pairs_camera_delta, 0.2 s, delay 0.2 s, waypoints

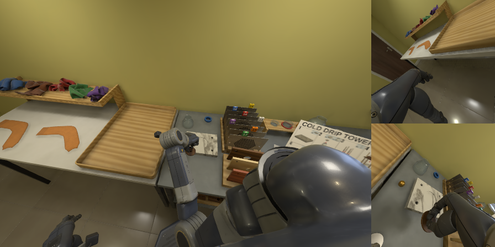R 21 133 664, 17 74 65, 44 -65 62, 4, tips 15 32 124, 22 45 123, 7 58 125, -10 43 56, -21 42 51. L -383 402 456, -9 62 78, 67 62 -42, 96, tips 15 12 123, 21 -106 124, 4 -106 125, -13 -107 122, -28 -104 102. Base. Head -26 46. Camera 686, 0 -70 -72

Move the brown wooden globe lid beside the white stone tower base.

R: position x=+14 y=+42 z=+14 rotation rx=-0.3 ry=-1.5 rz=-1.8 grip=-3 thumb thumb_x=-1 thumb_y=+12 thumb_z=-4 index index_x=+0 index_y=+1 index_z=+0 middle middle_x=-1 middle_y=-11 middle_z=-5 ring ring_x=+0 ring_y=+0 ring_z=+0 little little_x=+0 little_y=-1 little_z=+1 | L: position x=+1 y=-1 z=+0 | base forward=+0 left=-1 turn_left=+0.0
